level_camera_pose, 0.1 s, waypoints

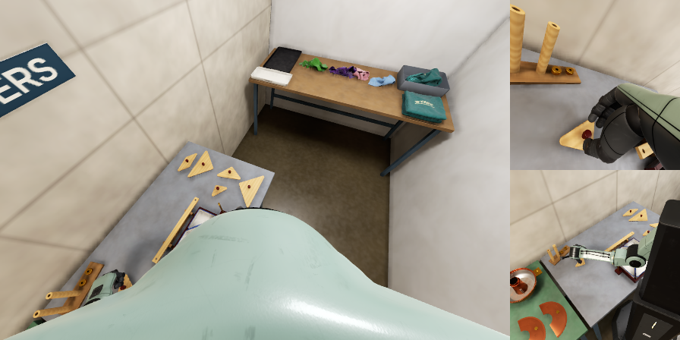R -589 891 -38, 1 100 0, -47 0 88, 32, tips 19 31 148, 31 81 150, 8 81 149, -13 49 79. Base. Camera 1766, 0 84 53, 100 0 0
R353723241501600500453500588032t500500500i500500500m500500500r500500500 B500500500

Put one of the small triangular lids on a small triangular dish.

hold
